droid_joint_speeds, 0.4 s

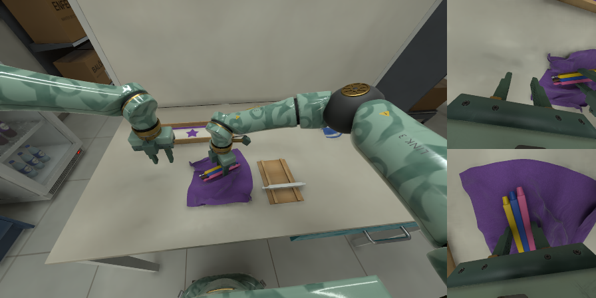R joints 99 12 -113 84 -111 79 -62, 501 -35 816, 0 0 -100, -93 -38 0, 39. L joints 122 30 -127 102 -96 73 -138, 496 163 906, 0 0 -100, 0 -100 0, 40. Torso joints 276. Base. Head -6 49. Camera 170 -8 1308, 66 -6 -75, -10 -100 0

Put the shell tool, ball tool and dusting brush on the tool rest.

[0.05, 0.02, 0.02, 0.05, 0.02, 0.04, 0.02, 0.70, 0.00, 0.00, 0.00, 0.00, 0.00, 0.00, 0.00, 0.63, 0.000, 0.000, 0.000, 0.000, 0.00, 0.00]
